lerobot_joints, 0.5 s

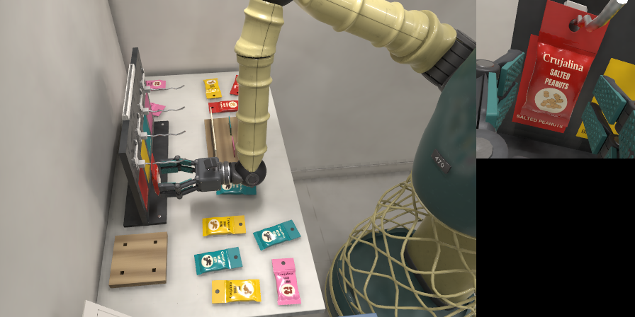R joints 120 11 12 116 6 87 -16, 839 -232 135, 98 -18 -1, -18 -98 -1, 70. Torso joints 605. Base. Camera 836 439 951, -19 -63 -75, -96 28 0
{"j1.pos": 119.9, "j2.pos": 11.3, "j3.pos": 11.9, "j4.pos": 116.3, "j5.pos": 6.5, "j6.pos": 87.1, "j7.pos": -15.9, "grip.pos": 63, "t1.pos": 604.8, "forward.pos": 0.0, "left.pos": 0.0, "turn_left.pos": 0.0}

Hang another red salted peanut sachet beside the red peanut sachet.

{"j1.pos": 126.7, "j2.pos": 14.3, "j3.pos": 2.5, "j4.pos": 130.5, "j5.pos": -5.7, "j6.pos": 84.2, "j7.pos": -14.9, "grip.pos": 66, "t1.pos": 605.2, "forward.pos": 0.0, "left.pos": 0.0, "turn_left.pos": 0.0}
